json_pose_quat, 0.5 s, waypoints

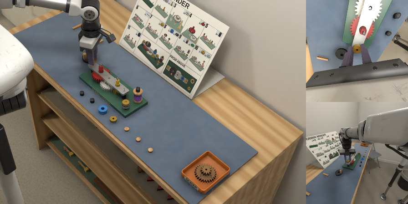R 649 96 90, 0 0 -100, -89 -45 0, 22. Base. Camera -184 -929 1235, 53 45 -72, 69 -72 5
{"arm": {"position": [0.649, 0.096, 0.090], "rotation": [0.000, -0.853, 0.522, -0.001], "gripper": 0.022}, "base": [0.000, 0.000, 0.000]}

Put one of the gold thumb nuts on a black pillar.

{"arm": {"position": [0.649, 0.096, 0.086], "gripper": 0.016}}
